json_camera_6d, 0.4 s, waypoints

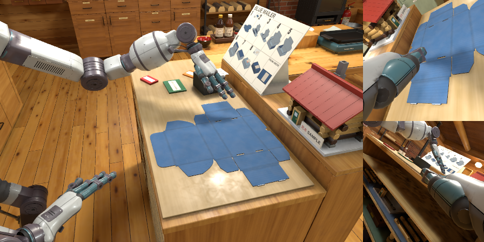R -271 273 754, 30 46 84, 48 -83 28, 34, tips 72 128 92, 37 175 123, 6 190 126. L 104 -131 1137, 6 79 61, -72 -39 57, 33, tips 72 -128 91, 37 -174 124, 6 -190 126. Base. Camera 1388, -1 -82 -57
{"right": {"position": [-0.271, 0.273, 0.754], "rotation": [-0.824, -0.321, 0.467, 0.484, -0.828, 0.285], "gripper": 0.034, "thumb": [0.072, 0.128, 0.092], "index": [0.037, 0.175, 0.123], "middle": [0.006, 0.190, 0.126]}, "left": {"position": [0.104, -0.131, 1.137], "rotation": [-0.691, 0.475, -0.545, -0.720, -0.392, 0.573], "gripper": 0.033, "thumb": [0.072, -0.128, 0.091], "index": [0.037, -0.174, 0.124], "middle": [0.006, -0.190, 0.126]}, "base": [0.000, 0.000, 0.000]}

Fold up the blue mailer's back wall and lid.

{"right": {"position": [-0.270, 0.273, 0.754], "rotation": [-0.824, -0.321, 0.466, 0.484, -0.828, 0.284], "gripper": 0.032, "thumb": [0.072, 0.128, 0.092], "index": [0.037, 0.176, 0.121], "middle": [0.006, 0.190, 0.126]}, "left": {"position": [0.148, -0.102, 1.145], "rotation": [-0.863, 0.366, -0.349, -0.497, -0.490, 0.716], "gripper": 0.033, "thumb": [0.072, -0.128, 0.092], "index": [0.038, -0.177, 0.119], "middle": [0.006, -0.190, 0.126]}, "base": [0.000, 0.000, 0.000]}
